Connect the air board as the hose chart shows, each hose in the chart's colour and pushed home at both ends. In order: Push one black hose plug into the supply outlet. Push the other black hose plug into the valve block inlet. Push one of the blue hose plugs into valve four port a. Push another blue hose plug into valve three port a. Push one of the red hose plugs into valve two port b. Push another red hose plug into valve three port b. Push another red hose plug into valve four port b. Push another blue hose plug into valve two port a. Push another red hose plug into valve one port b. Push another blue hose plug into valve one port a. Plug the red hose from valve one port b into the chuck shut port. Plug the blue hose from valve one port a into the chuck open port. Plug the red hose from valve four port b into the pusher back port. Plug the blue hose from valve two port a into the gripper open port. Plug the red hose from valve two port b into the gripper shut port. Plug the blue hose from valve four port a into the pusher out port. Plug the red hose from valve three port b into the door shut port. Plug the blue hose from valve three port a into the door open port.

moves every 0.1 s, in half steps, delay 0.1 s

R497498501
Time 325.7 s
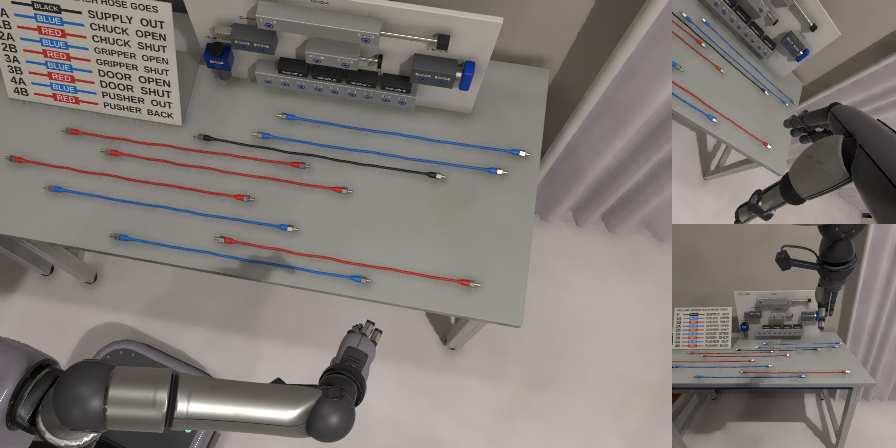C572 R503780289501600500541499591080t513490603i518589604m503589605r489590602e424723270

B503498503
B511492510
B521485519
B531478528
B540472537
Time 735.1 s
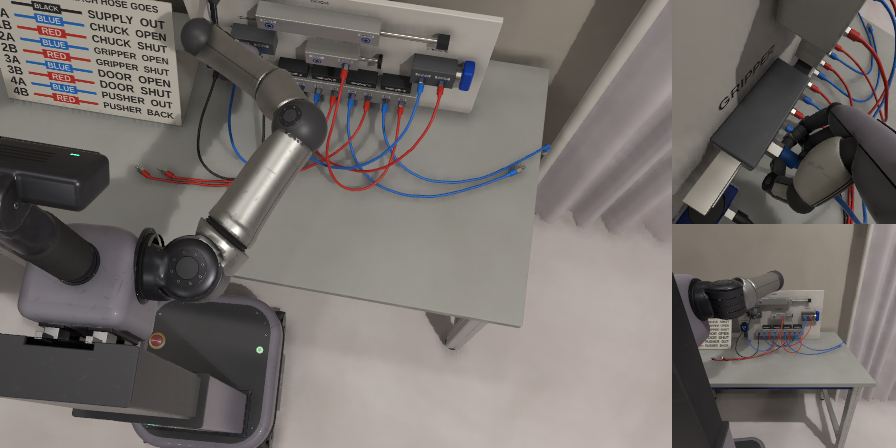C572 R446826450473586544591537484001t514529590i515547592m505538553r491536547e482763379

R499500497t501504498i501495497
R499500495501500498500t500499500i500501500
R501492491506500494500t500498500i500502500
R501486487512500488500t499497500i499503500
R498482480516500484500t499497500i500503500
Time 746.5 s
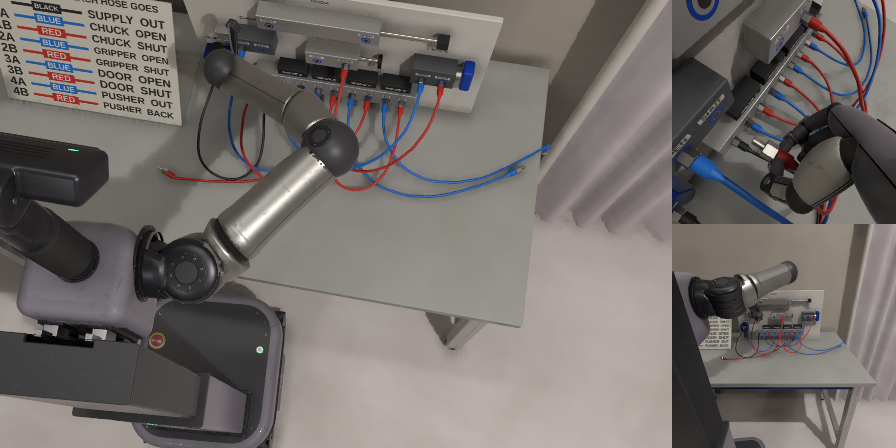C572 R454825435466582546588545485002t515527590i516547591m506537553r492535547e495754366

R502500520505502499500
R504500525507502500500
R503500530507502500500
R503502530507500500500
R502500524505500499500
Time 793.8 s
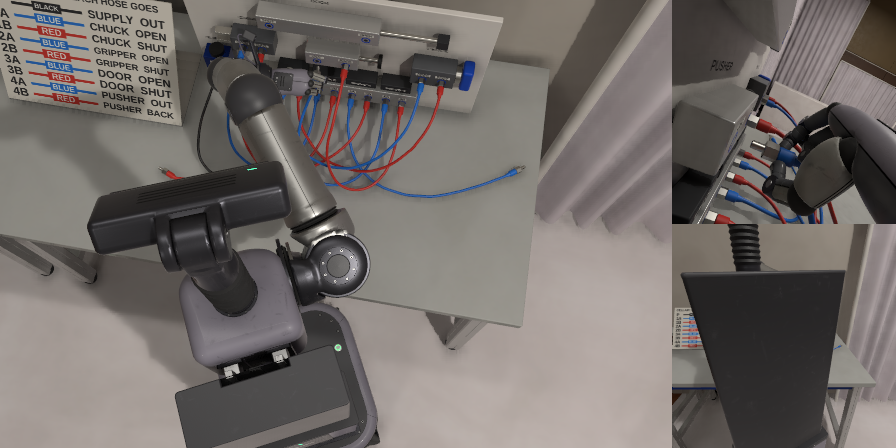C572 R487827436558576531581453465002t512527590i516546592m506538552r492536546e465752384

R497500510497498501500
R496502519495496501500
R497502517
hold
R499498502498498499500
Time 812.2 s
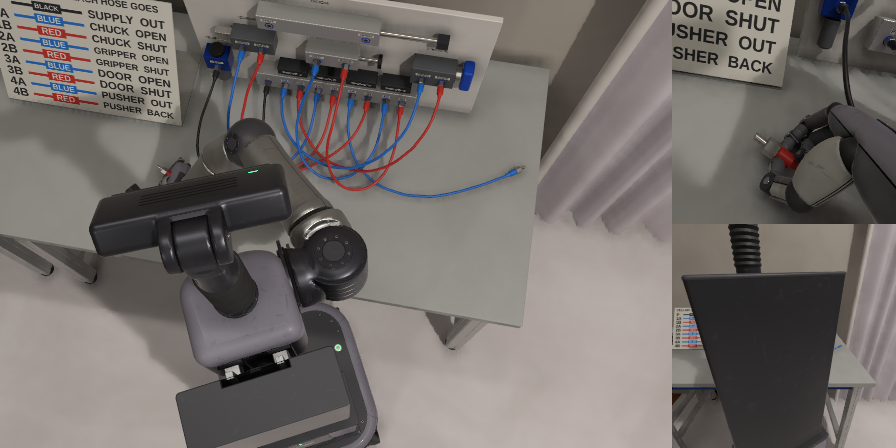C572 R400875403449580532552499585002t515528590i515548591m505537559r492534552e459788383

Rm500500497r500500498
Rt501513494r500500498
hold
R498500496m500500498r500501498
R499484497
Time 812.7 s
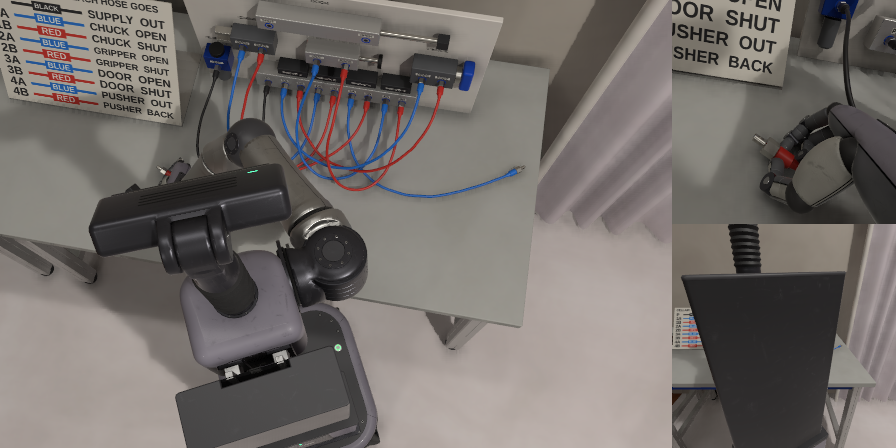C572 R400875403448579532552499585002t515528590i515547591m505537556r492535549e459788383

R500466496501502503500
R514442492502508504500t502514493i503487492m500501498r500501498
R529428487501514505500
R540420484500516507500
R543418486500518507500
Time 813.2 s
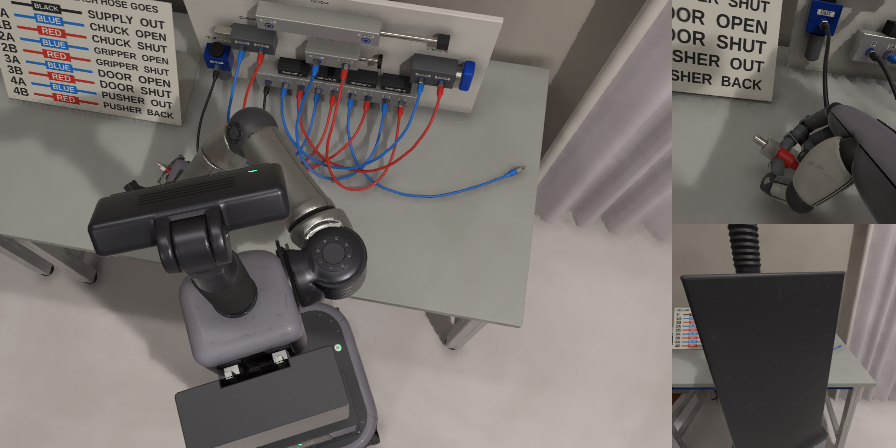C572 R404863401448578536557501582002t515528590i515548591m505538553r491536547e462779386

R543416486502518508500
R542416488502520508500
R545418494499522506500
R549420504497526505500
R551424512493530503500
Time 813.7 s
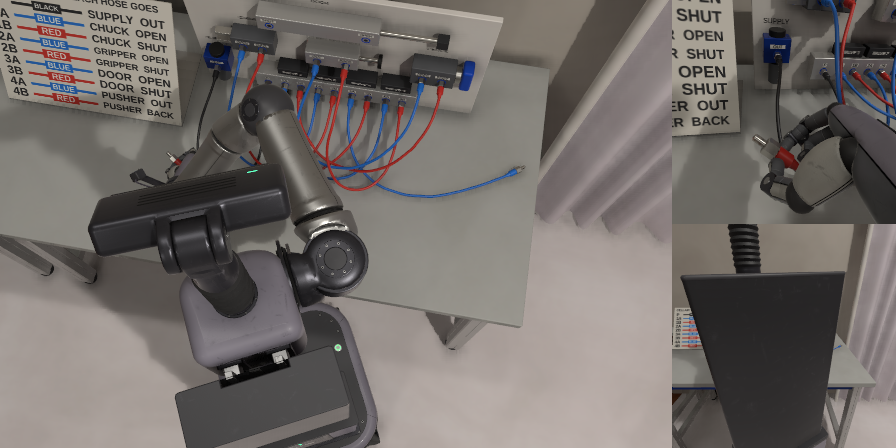C572 R414845400450575543569504572002t515528590i515548591m505538553r491536547e470767390

R550426518492532502500
R549426520491532504500
R550426518491532504500
R550426518491532504500e559466507
R549424520491534504500
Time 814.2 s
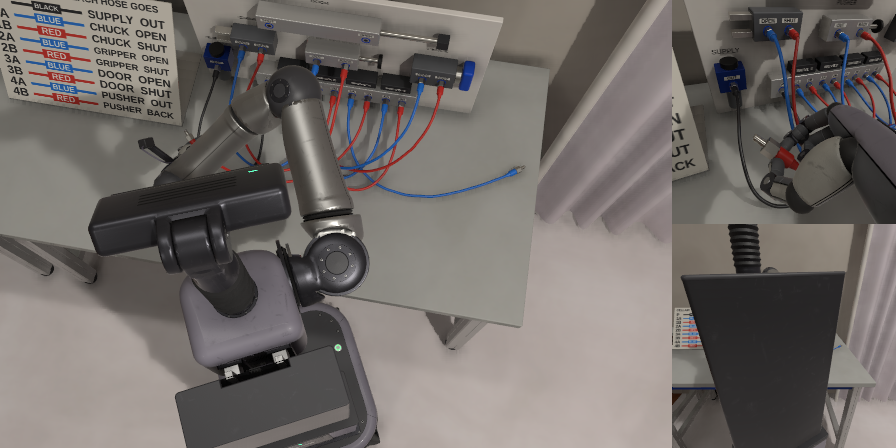C572 R426829404459577549584511553002t515528590i515547591m505538553r491536547e483757392

R550422521491534504500
R549422523491534504500e555452491
R551424524489532503500e551444484
R549426527488532504500
R552434538489532507500
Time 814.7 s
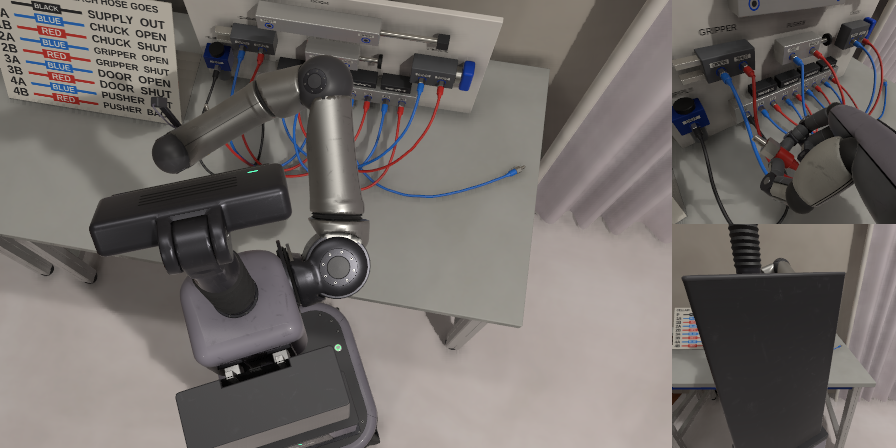C572 R437812409469580552594517529002t515528590i515547591m505538553r491536547e495747390

R557446548489534510500
R562454556489534510500
R564456557488532509500
R561456557488532509500
R557460557488532509500e544492489
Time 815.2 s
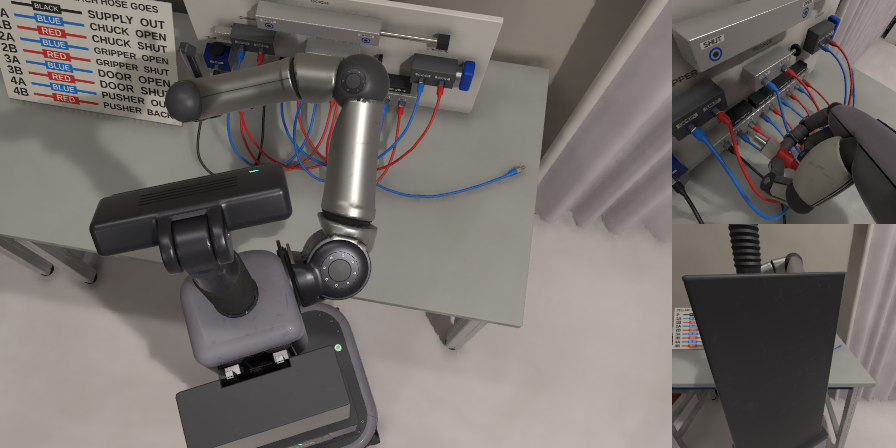C572 R451802421476583551597526503002t515528590i515547591m505538553r491536547e509745388

R550480557483530509500e528492491
R540500554479526508500
R527512549483518506500
R516514540
R506508525
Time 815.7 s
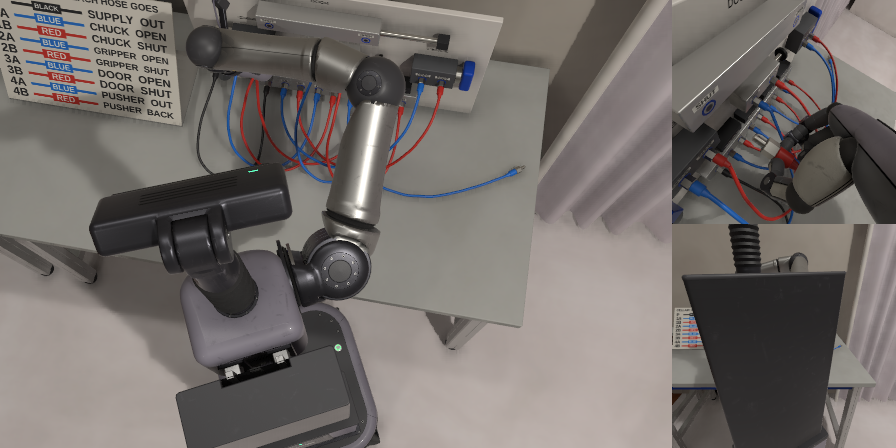C572 R460801433480587544594530483002t515528590i515547591m505538553r491536547e512746388

hold
hold
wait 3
R497498498
hold
hold
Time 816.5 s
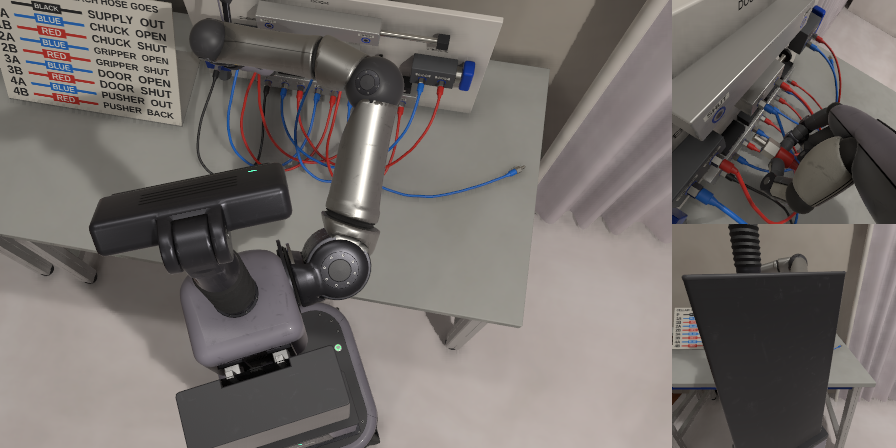C572 R460801434480587545594530483002t515528590i515547591m505538553r491536547e512746388

hold
R501500503
R502500508499500502500
R504502516497500501500
R506502522497498501500
R506504525496498500500
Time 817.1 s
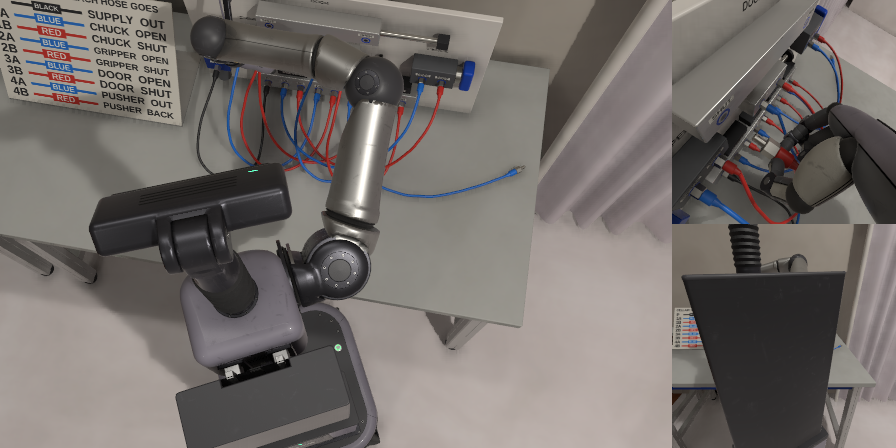C572 R460802436480588544594530483002t515528590i515547591m505538553r491536547e512747388

R508502526
R506502522497500501500
R504500516
R502500508
hold
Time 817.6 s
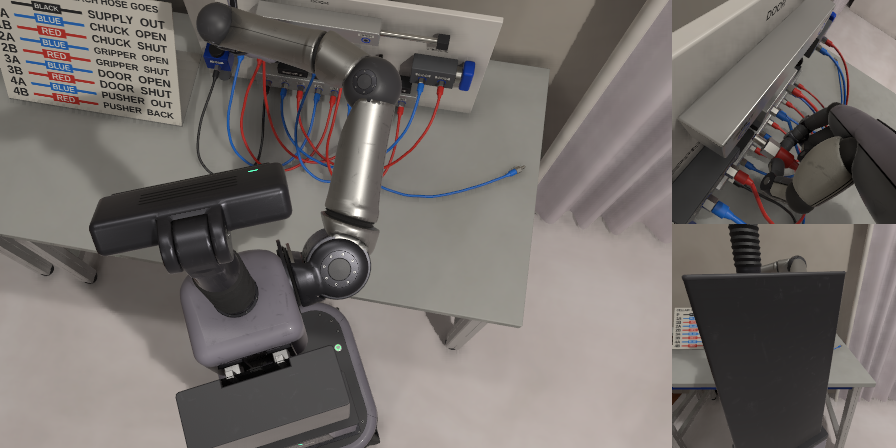C572 R462803442479589541594530483002t515528590i515547591m505538553r491536547e511748389

hold
hold
R499498502
R499498506
R499498506
R498498503
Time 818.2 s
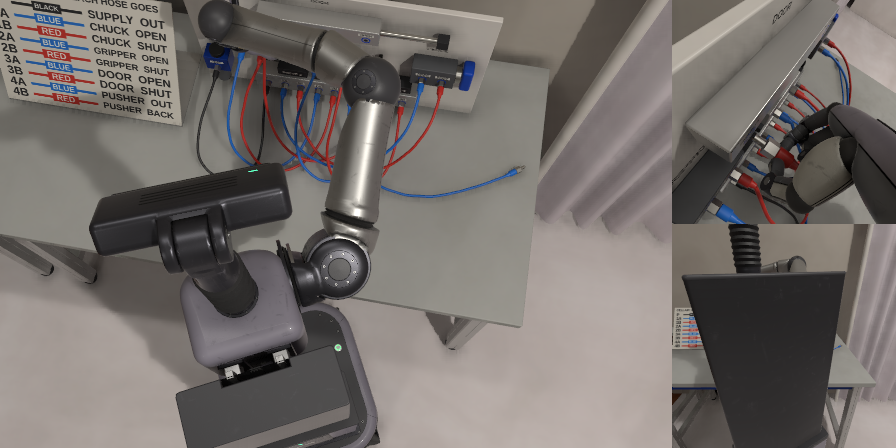C572 R462803443479588542594531483002t515528590i515547591m505538553r491536547e511748389

R497498501
R497496501
R497498501
hold
R500500500
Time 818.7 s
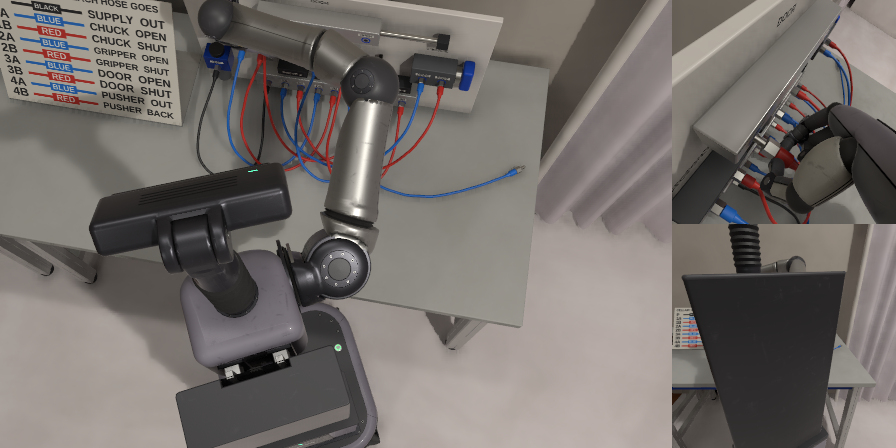C572 R462803444479588542594530483002t515528590i515547591m505538553r491536547e510748389

R500498500
hold
hold
hold
R499498502499500502500t502515492i503485491
R499496502501500503500t502516492
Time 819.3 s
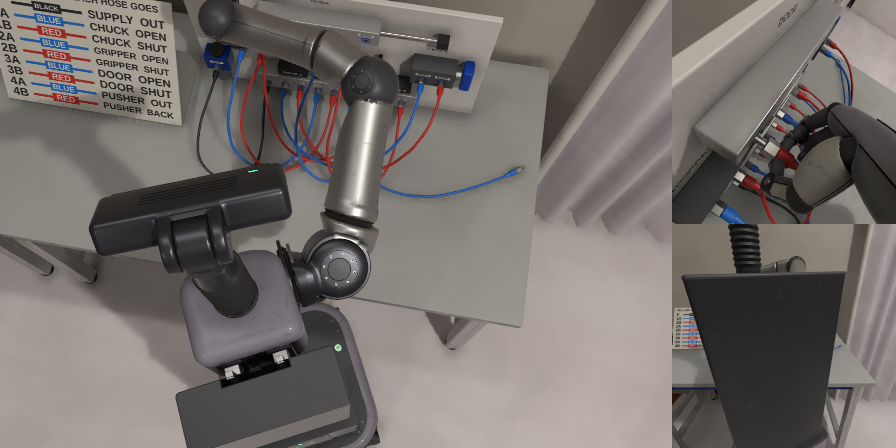C572 R462803444479588542594530483002t514528590i515547591m505538553r491536547e510748389

R498496503500500500500
R498496503500500496500i503485490
R497498505499500497500
R497498505501500503500
R499498506
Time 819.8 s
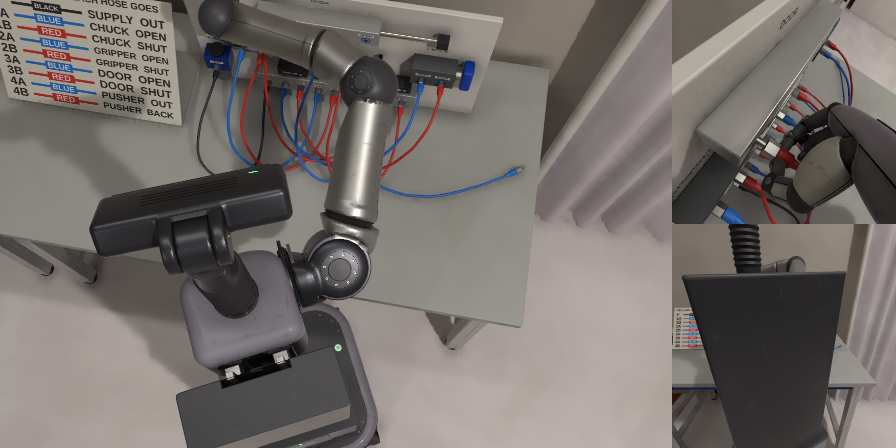C572 R462803444479589541594530483002t514528590i516548592m505538553r491536547e510748389

R499496506500500500500
hold
hold
hold
hold
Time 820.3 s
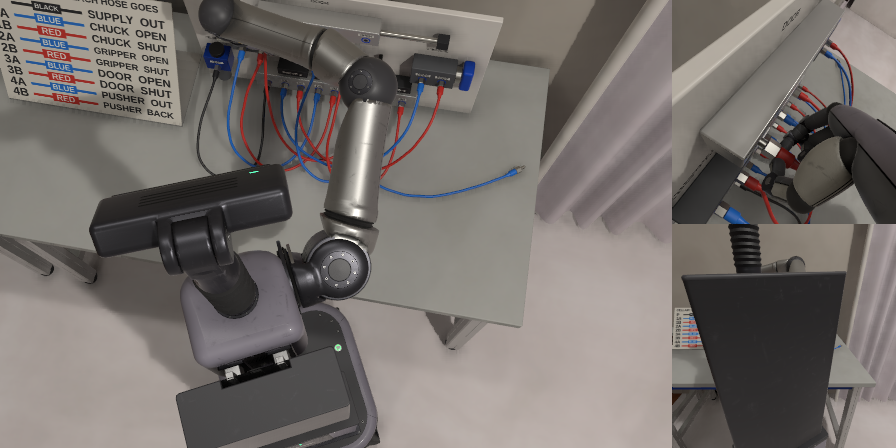C572 R462802445479589541594530482002t514528590i515548592m505538553r491536547e510748389

R498498503t503516491i503484489
R499498506i504483489
R498498508
R499498509
R498500511501500505500
R500500512503500511500
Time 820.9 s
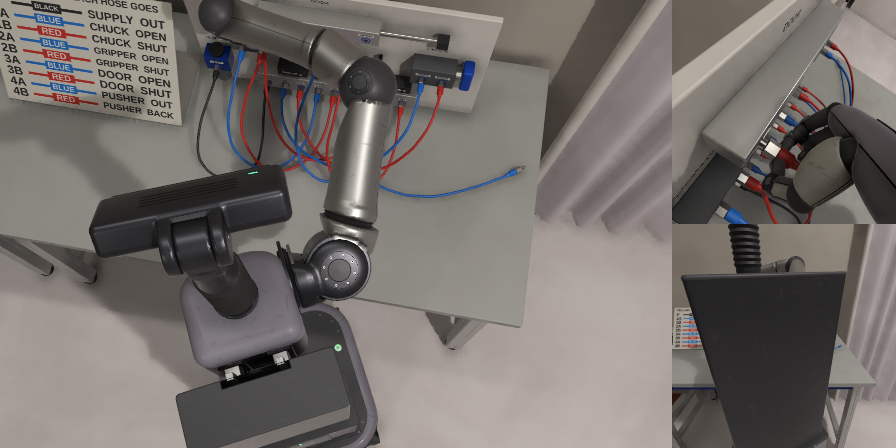C572 R462802445479589541594530482001t514529590i515548592m505538553r491536547e510749389

R500498512501500505500
R499498513499498495500
R498498515497498486500
R496498514498500485500
R498498515501500494500
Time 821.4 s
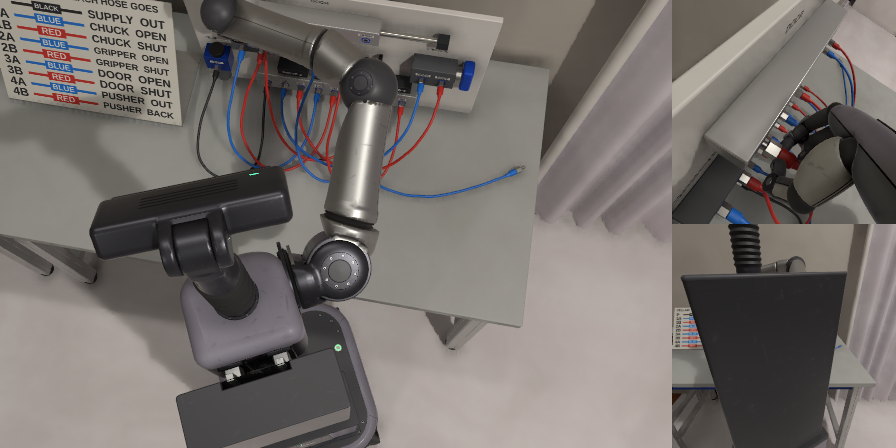C572 R463802446480589541594529483001t513529590i515548592m505538553r491536547e508749390

R500498516502500504500
R500498516502500508500
R499500513
hold
R498500511
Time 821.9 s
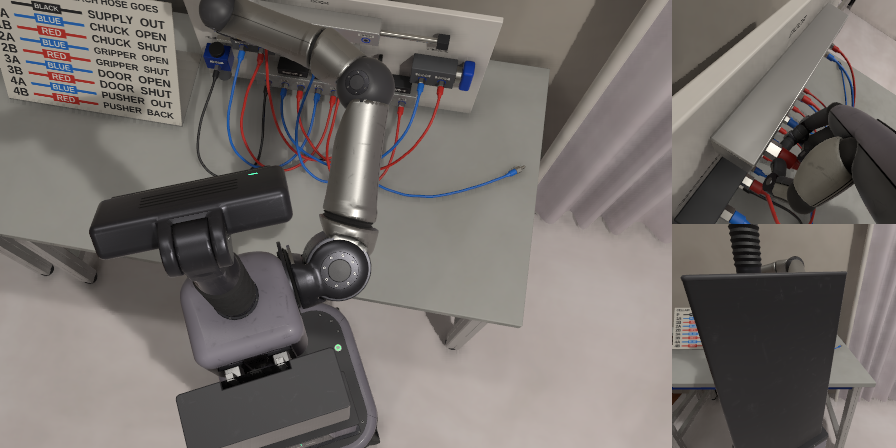C572 R463802447479589541594531482001t513529590i515548592m505538553r491536547e509749390

hold
hold
R497500512
R499500513t505516492i504483488
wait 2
R499504506
R501504498t504512494i503487491
R502506497t501504499i501495498
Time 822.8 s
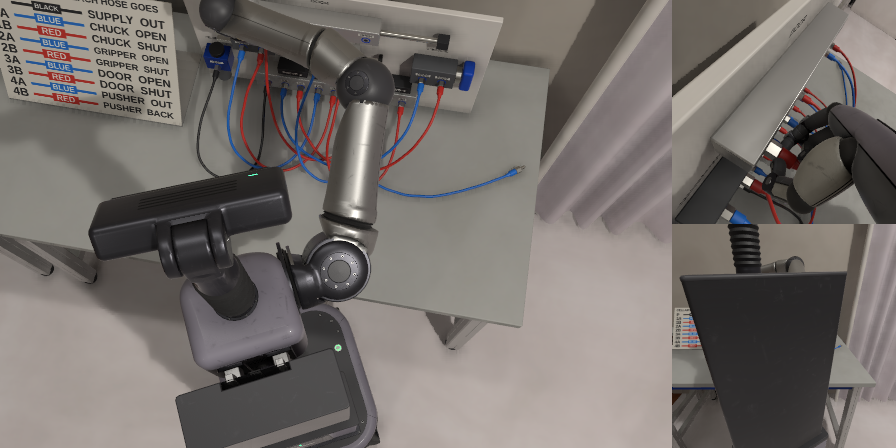C572 R463802447479588542594531483001t514529590i515548592m505538553r491536547e509749390

R500504496t499500500i500501500
R500496493506500494500t499499500i500502501
R499488486513500489500t499498500i499503500
R499482478520500486500t499496501i499504500
R498482473525500485500t500494500i499508499m500499504r500499504
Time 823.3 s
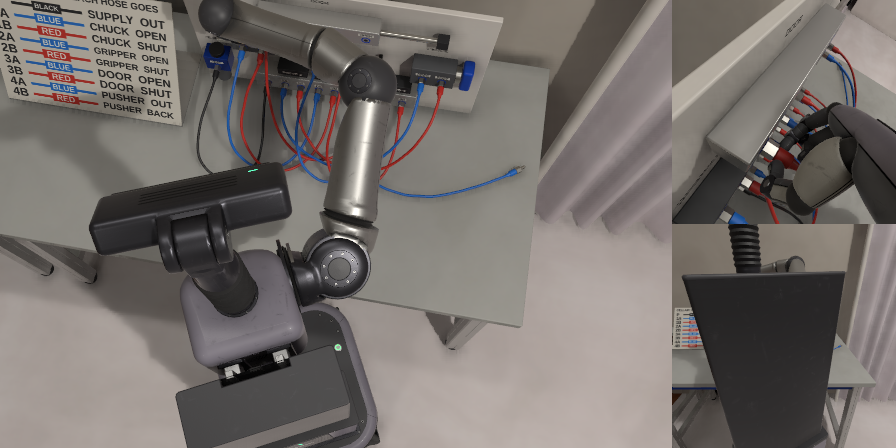C572 R463801446482587546595528484006t513525590i515551592m505538553r491536547e510747389

R496484472525500485500t500496500i499506500m500499506r500498505
R492490474523500486500t501500500i500503500m500499506r500498506
R492492481515500490500m500500505r500499504
Rm500500504r500499503
Rr500500502
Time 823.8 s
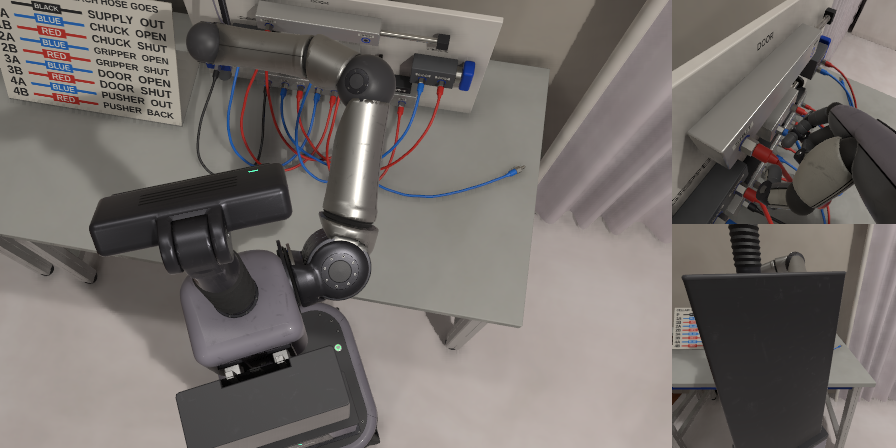C572 R462799441490580559597521488011t514522591i515557592m505536561r492534554e508744388

hold
Rr500500501
R500496496501502498500t500499500
R503486483500506496500
R508470467500512493500i499501500e494474487
R514452450499518490500t500499500e489452475
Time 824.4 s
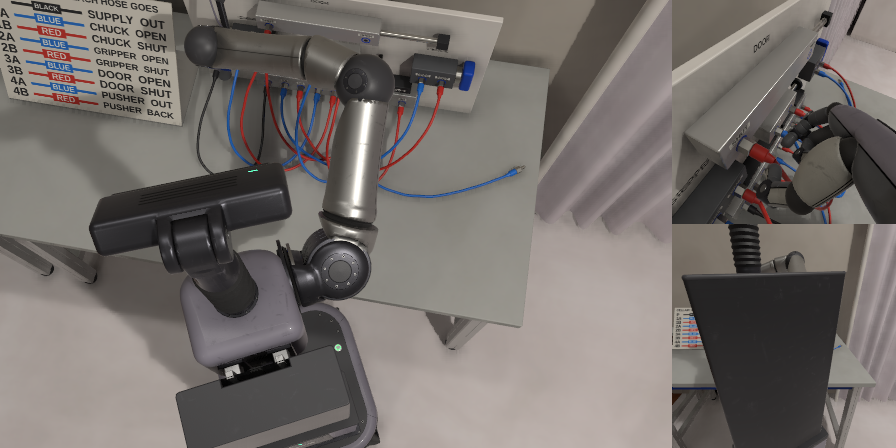C572 R463797439494580560597519485012t514522591i514557592m505536562r492534555e508742387

R525446438496522488500i500501500e489436463
R551460442496524488500e503432455
R579482454497524489500e520438451
R595498466496522491500e534452455
R599504471495522492500
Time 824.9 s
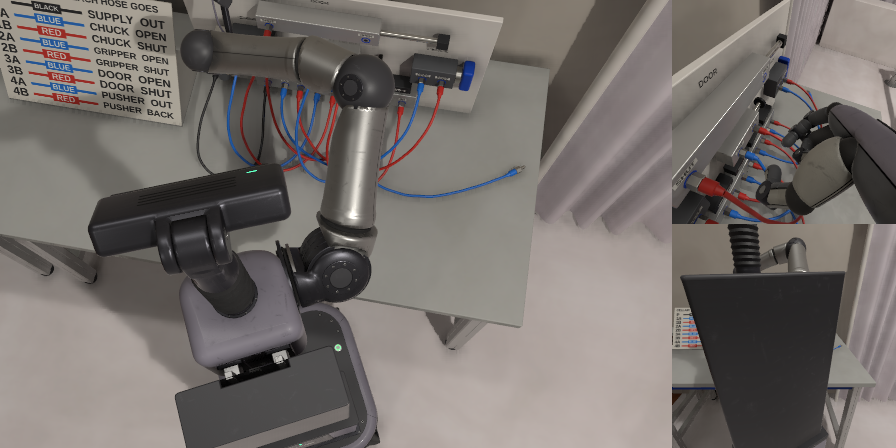C572 R476790428510581558594511469013t514521591i514558592m505536562r492534555e510729378

R599504471495522492500e547480465
R597504470498522492500e545480464
R597504470498522492500
R596502469496522491500
R597502470496520491500
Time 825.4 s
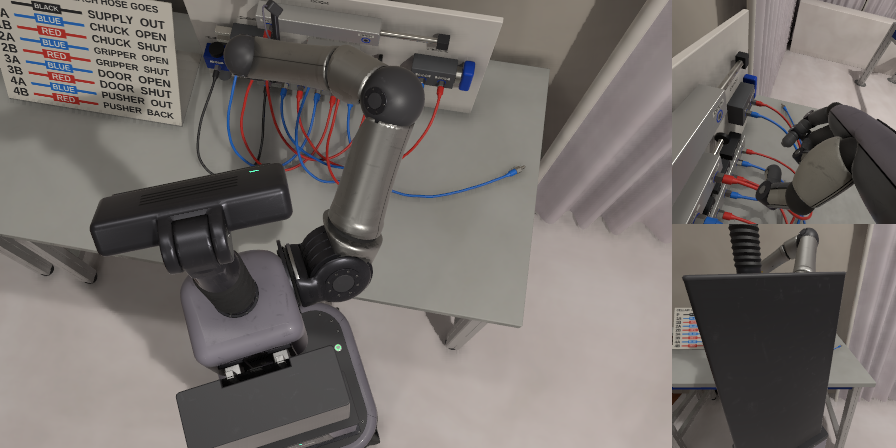C572 R496791422522582554589506455013t514521591i514558592m505536562r492534555e521726370

R599502471496520491500
R598508472498520492500
R596518476499520495500
R594526479499518497500
R592534483498516499500
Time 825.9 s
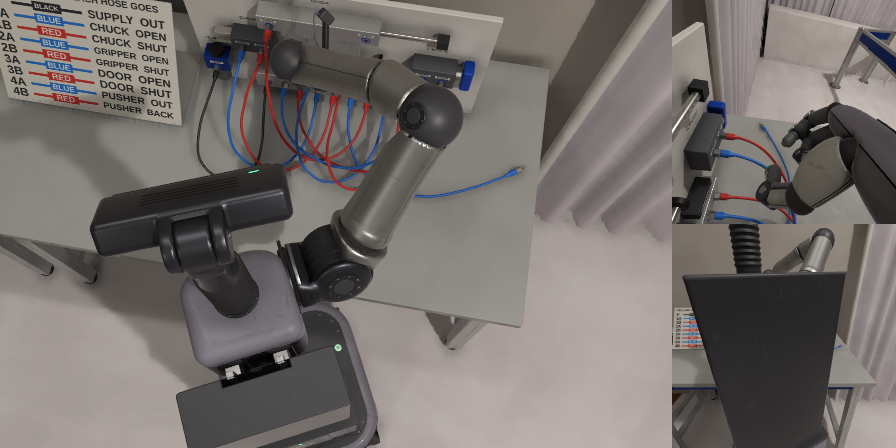C572 R518793416533581548582500442013t514521591i514558592m505536562r492534555e535729364

R592536483498516499500e547520472
R594538484501516498500e531506472
R594538484501516498500e515492471
R595538482501516498500e511490474
R595538482500516500500e495482481
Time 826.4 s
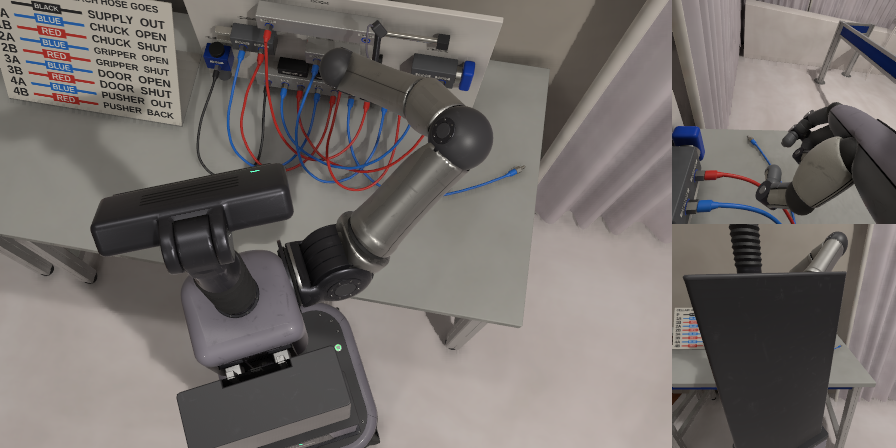C572 R542803412540581543573500432013t514521591i514558592m505536562r492534555e542731358

R594536484500516500500e480474490
R594534484500516500500e470472499
R594532484500516500500e470478508
R594534484500516500500e472488516
R594540484501516498500e474498529
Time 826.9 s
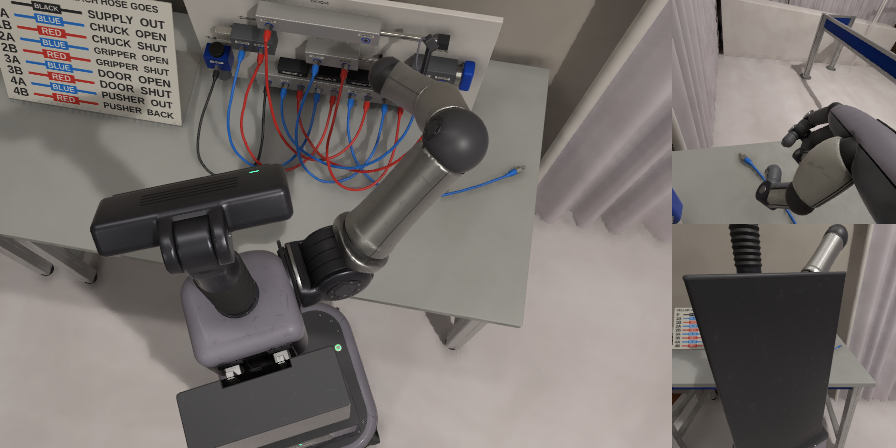C572 R561810409544582538566500425013t514521591i514558592m505536562r492534555e537726358

R581556485501514498500e471512545
R566572483501512498500
R554584483501510498500
R550590483502510497500
R548590482502510497500
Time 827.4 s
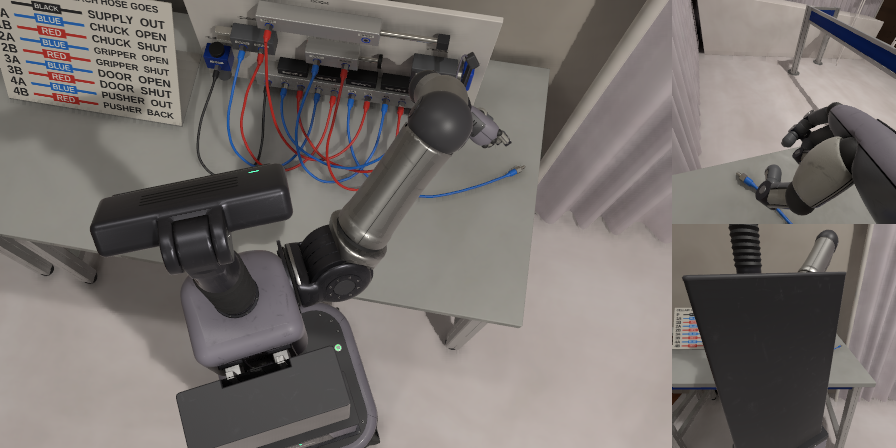C572 R577825406548581534558500418013t514521591i514558592m505536562r492534555e536733367

R547590484502510497500
R547590484501510498500
R549590485501510498500
R538592488501510498500
R524596491501508498500
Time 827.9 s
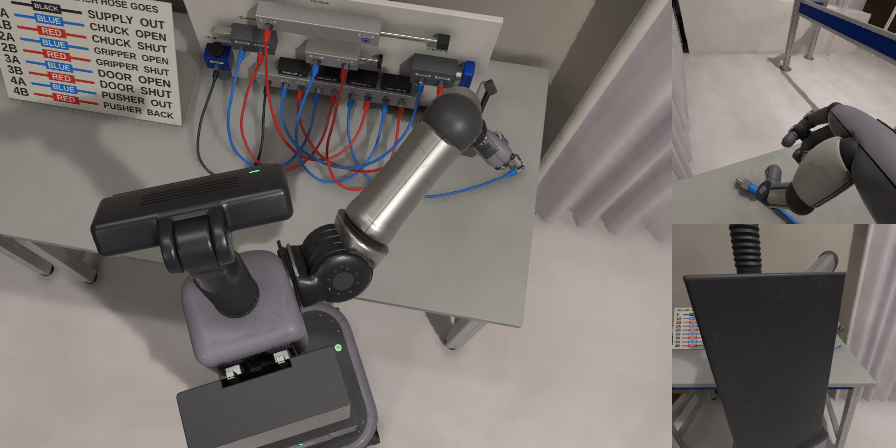C572 R589845402552580530551499414013t514521591i514558592m505536562r492534555e543751373

R508600495501506498500
R501600498501504498500
R498584499502504501500
R498562499
R498534499
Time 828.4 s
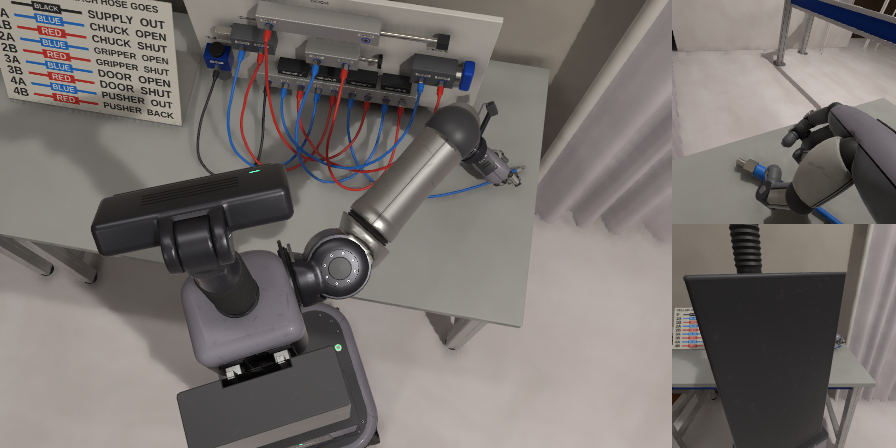C572 R591866402554579528547499412013t514521591i514558592m505536562r492534555e543769378

R497514498500500500500
hold
hold
R498498499
hold
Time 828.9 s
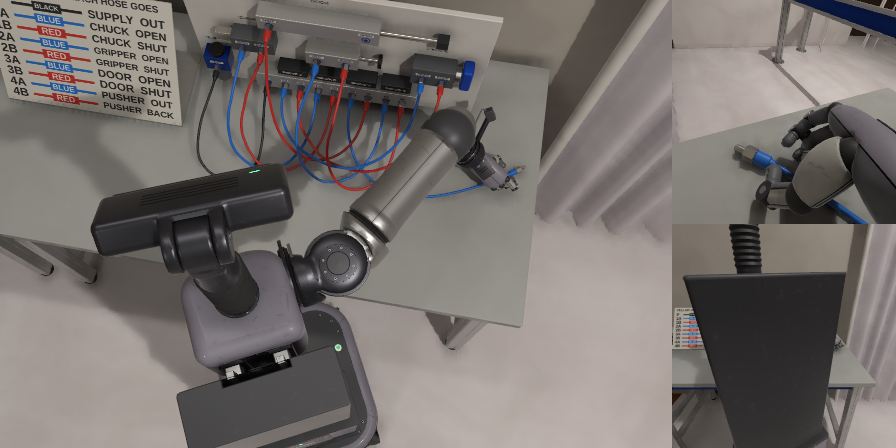C572 R591869402554579528547499412013t514521591i514558592m505536562r492534555e543771379

hold
R500498500
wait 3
R512508507
R522518513
R524524514
R515522509
R506516506
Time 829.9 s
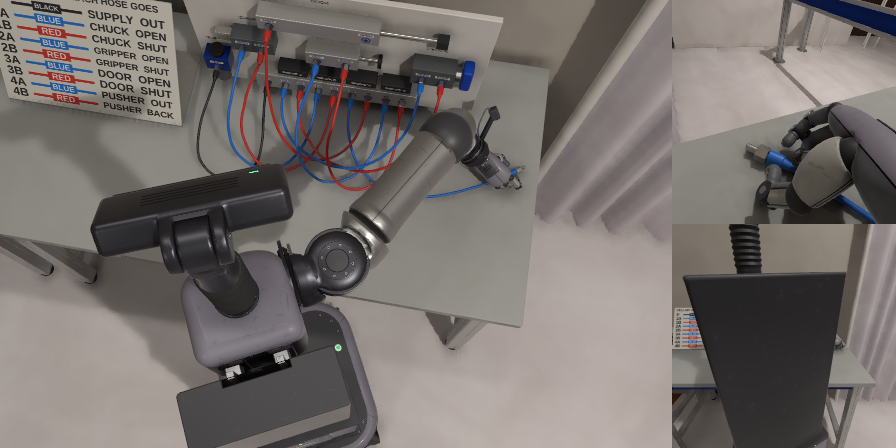C572 R594873404554579528547499412013t514521591i514558592m505536562r492534555e542777379

R502510501
R500506500
hold
hold
Rt500504500i500496500
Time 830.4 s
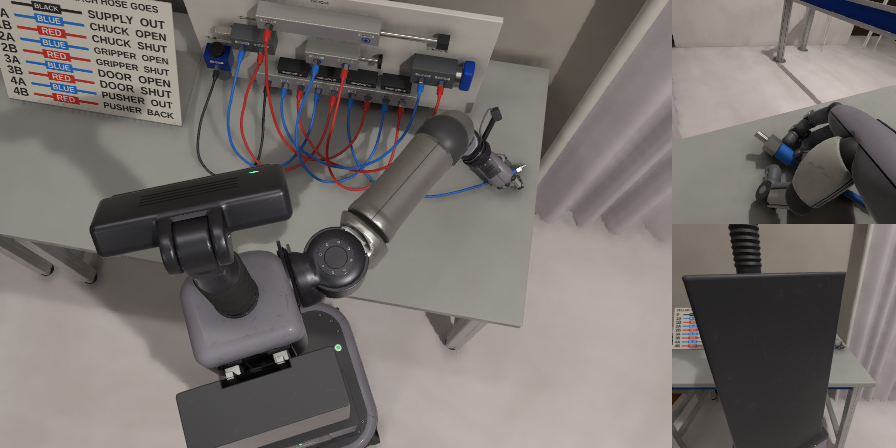C572 R595875404554579528547499412013t514521591i514558592m505536562r492534555e541778380

Rt500505500i500495500
Ri501495500
Rt501503500i501495500
Ri500499500
hold
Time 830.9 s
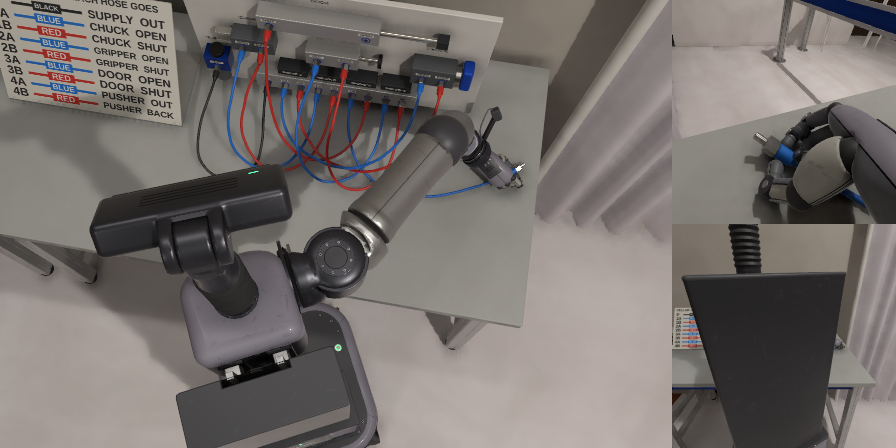C572 R595875404554579528547499412005t515527591i515552592m505536562r492534555e541778379

Rt500502500
Rt500502500
Rt500503500
Rt500501499i501497499
Rt501506496i502491496m500500498r500500499
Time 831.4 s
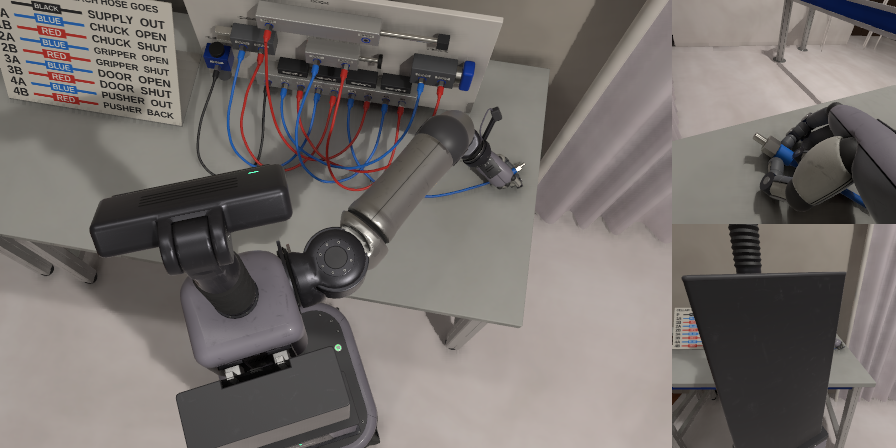C572 R595875404554579528547499412003t515528591i515552592m505536562r492534555e541778379

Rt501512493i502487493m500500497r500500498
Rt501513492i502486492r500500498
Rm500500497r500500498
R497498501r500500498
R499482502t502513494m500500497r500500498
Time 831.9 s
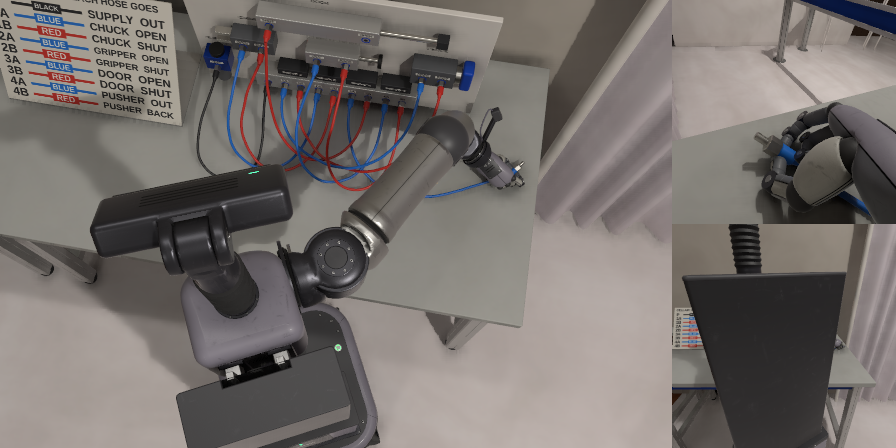C572 R595875404554579528547499412000t514530589i518549591m505536557r491534552e541778379

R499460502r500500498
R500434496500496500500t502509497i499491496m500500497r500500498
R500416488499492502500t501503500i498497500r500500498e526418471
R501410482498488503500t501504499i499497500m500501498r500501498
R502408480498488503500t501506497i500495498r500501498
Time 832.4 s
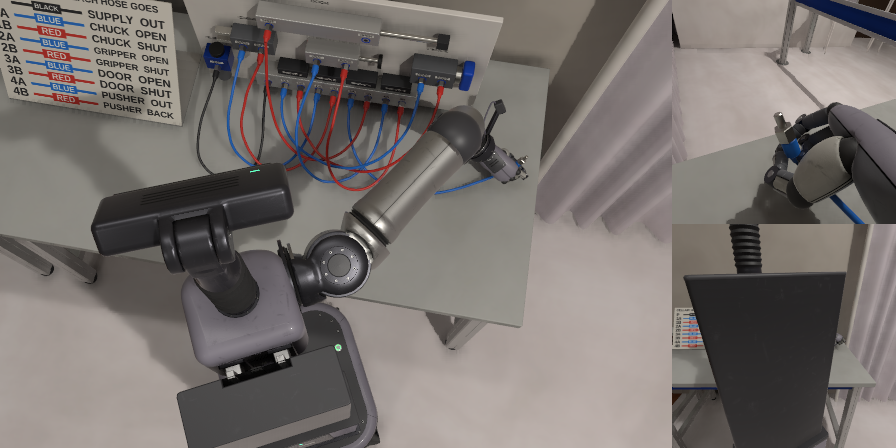C572 R595861404552580530551500414000t515534589i516543590m505537554r491534549e546765375

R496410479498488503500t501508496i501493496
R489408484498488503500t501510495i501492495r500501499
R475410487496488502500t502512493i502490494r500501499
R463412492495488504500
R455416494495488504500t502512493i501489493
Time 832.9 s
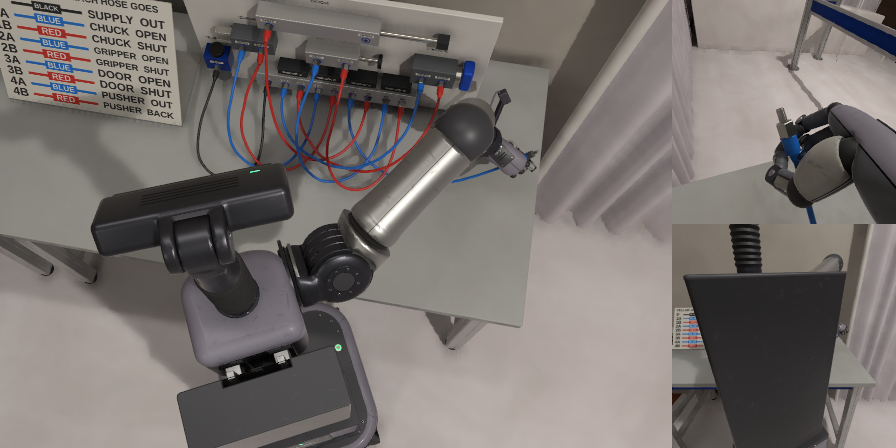C572 R592842400546582533559500419000t514535589i516543590m505538553r491536547e544744369

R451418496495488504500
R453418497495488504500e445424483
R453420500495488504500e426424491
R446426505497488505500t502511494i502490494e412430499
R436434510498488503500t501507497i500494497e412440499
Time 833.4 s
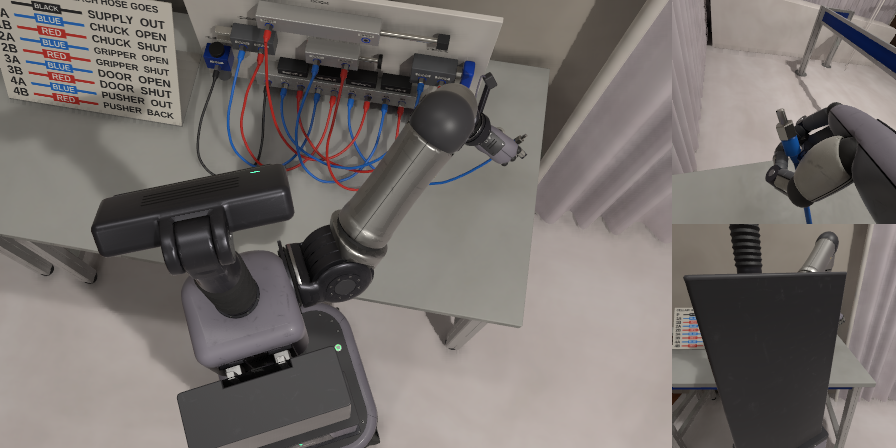C572 R580823401539585535567500426000t514535590i516543591m505538553r491536547e531727365

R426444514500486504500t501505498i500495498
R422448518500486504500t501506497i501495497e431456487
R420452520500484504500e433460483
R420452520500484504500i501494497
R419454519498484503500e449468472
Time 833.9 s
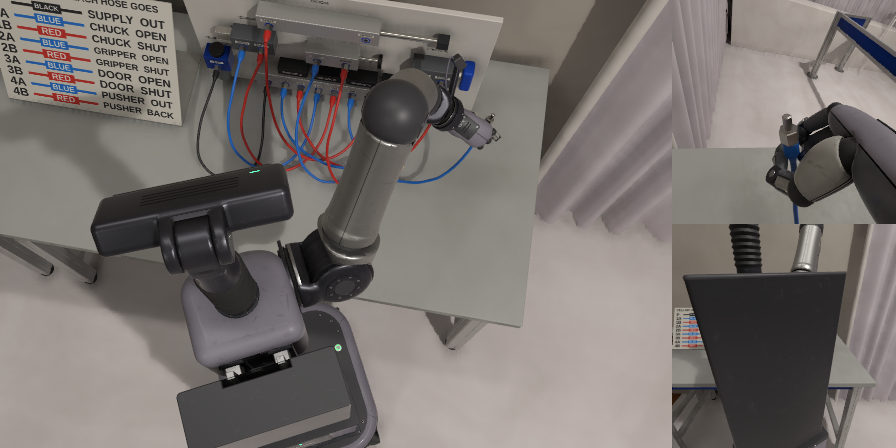C572 R565813405533586539574501433000t514535590i516543591m505538553r491536547e515717362

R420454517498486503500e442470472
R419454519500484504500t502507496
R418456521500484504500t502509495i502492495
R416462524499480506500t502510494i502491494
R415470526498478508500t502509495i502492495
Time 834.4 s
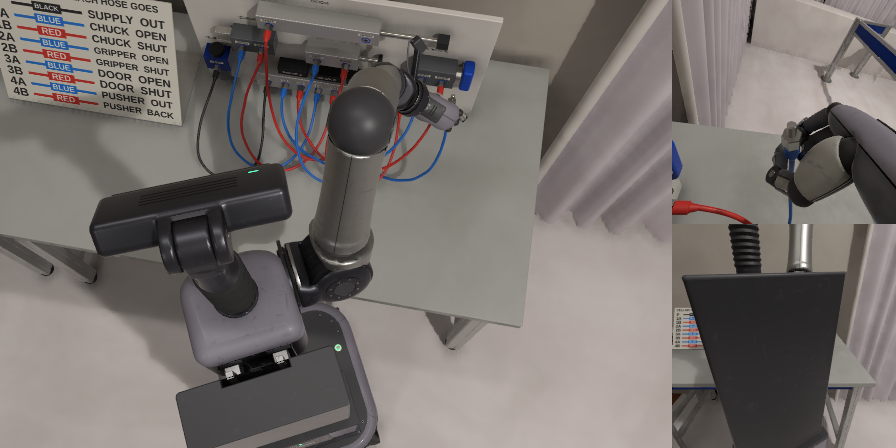C572 R547804409526587542582503443000t514535590i516543591m505538553r491536547e506711355

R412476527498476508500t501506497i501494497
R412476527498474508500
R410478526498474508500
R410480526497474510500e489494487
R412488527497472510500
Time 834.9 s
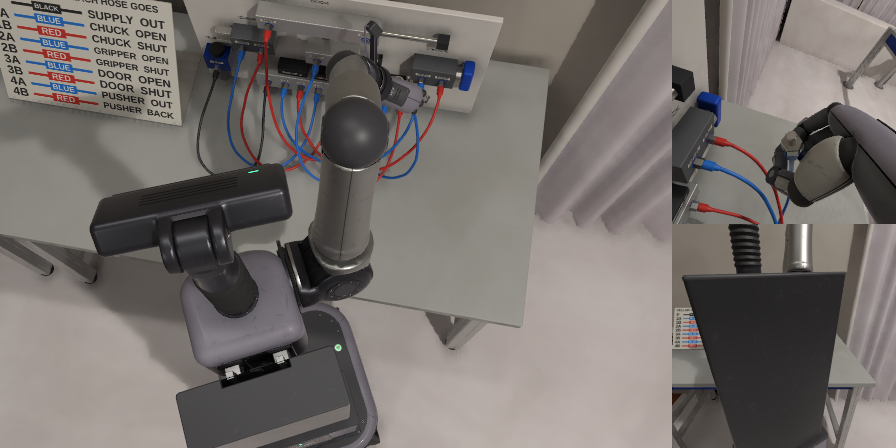C572 R525799416511589543592508461000t514535591i516543591m505538553r491536547e503709351

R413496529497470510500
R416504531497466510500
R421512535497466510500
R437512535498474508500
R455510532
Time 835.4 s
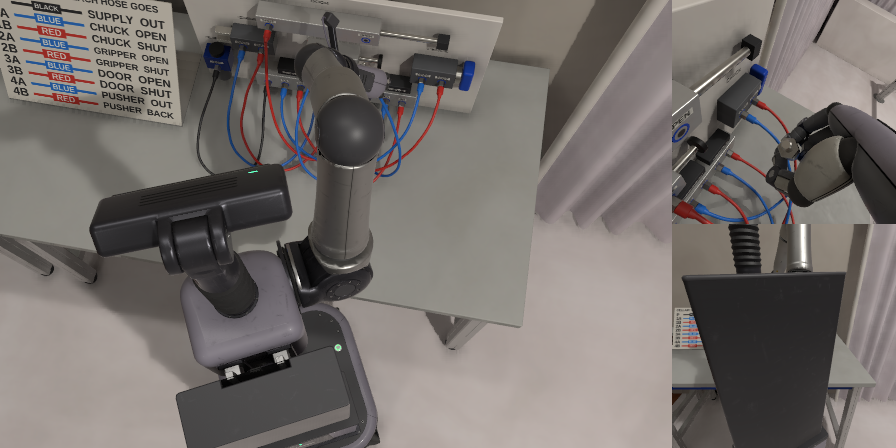C572 R510801423496591542597513481000t514535591i516543591m505538553r491536547e502710353

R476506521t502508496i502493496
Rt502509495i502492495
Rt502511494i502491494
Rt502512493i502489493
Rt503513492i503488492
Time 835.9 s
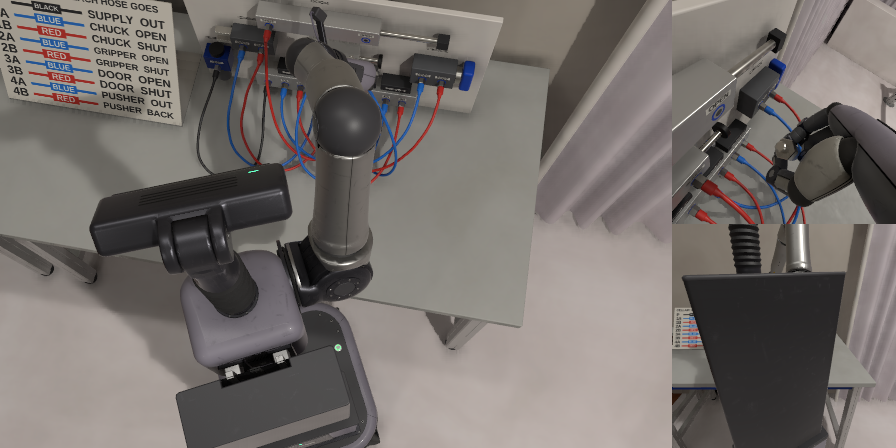C572 R507801425495591542598514483000t514535591i516543592m505538553r491536547e502711356

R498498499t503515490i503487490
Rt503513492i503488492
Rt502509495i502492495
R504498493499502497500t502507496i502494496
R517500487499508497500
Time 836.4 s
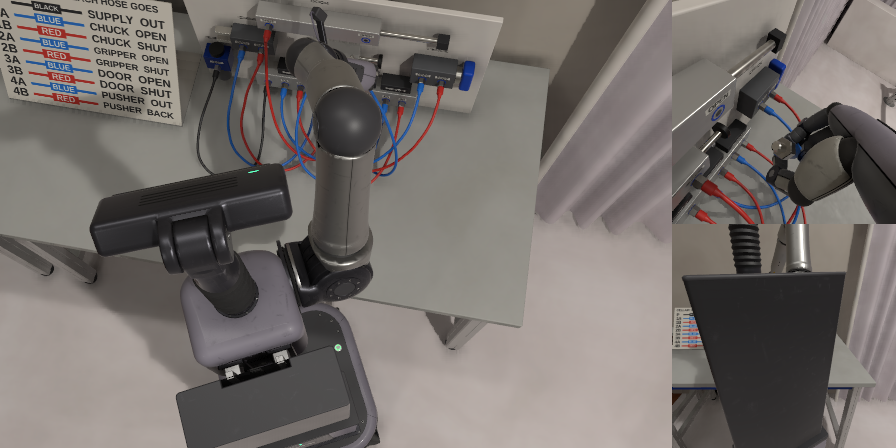C572 R507801425495591542598514482000t514535591i517543592m505538553r491536547e502711356

R535502477500514496500i501493496
R552504471499518495500
R565506464500522493500
R571506463500524493500t502508496
R572506461501524491500t502507496i501494496e499496495
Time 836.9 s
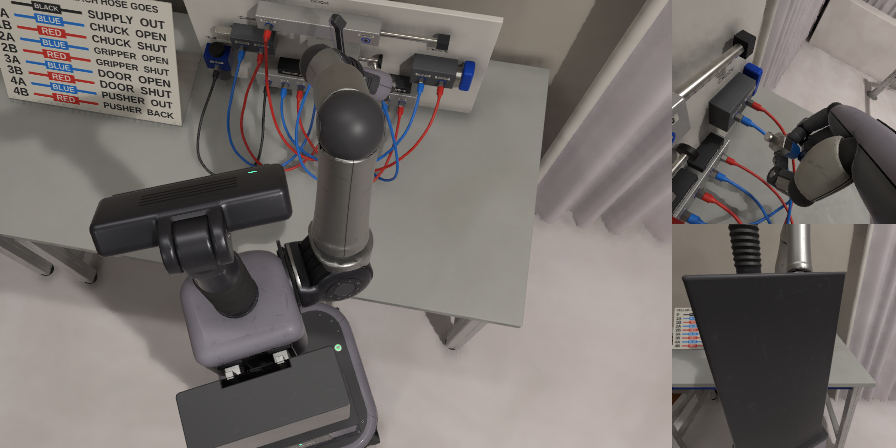C572 R520803419505591541594509468000t513535591i516543592m505538553r491536547e503710354

R572506461499524490500
R572510461498522492500
R568518464499522495500
R567528466499520495500
R565536469499518495500
